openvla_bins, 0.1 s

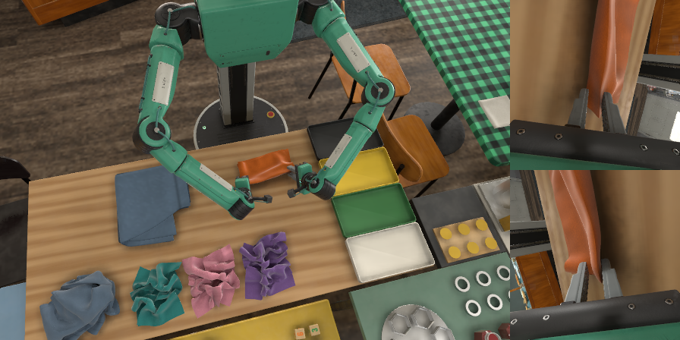R -34 45 1366, 6 -38 92, 15 92 37, 19. L 144 5 1390, -44 -27 86, -15 -92 -37, 20. Base. Camera 1293, 3 -41 -91

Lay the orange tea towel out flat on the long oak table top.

129 130 127 128 128 128 44 129 130 127 128 128 128 45 128 128 128
